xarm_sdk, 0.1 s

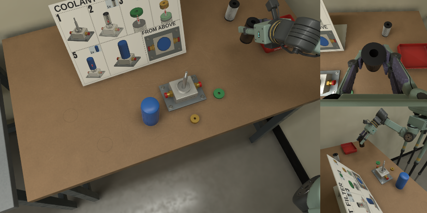R 775 47 200, 70 10 -71, 15 -99 0, 39. Base. Camera 260 433 883, 38 -7 -92, -16 -99 1
arm.set_servo_cartesian([775.4, 46.9, 200.4, 179.7, -45.1, 8.8])
arm.set_gripper_position(278)
base.move(0.0, 0.0, 0.0)

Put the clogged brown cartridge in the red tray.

arm.set_servo_cartesian([796.5, -0.7, 180.9, 178.8, -45.2, 4.2])
arm.set_gripper_position(215)
base.move(0.1, 0.0, 0.0)
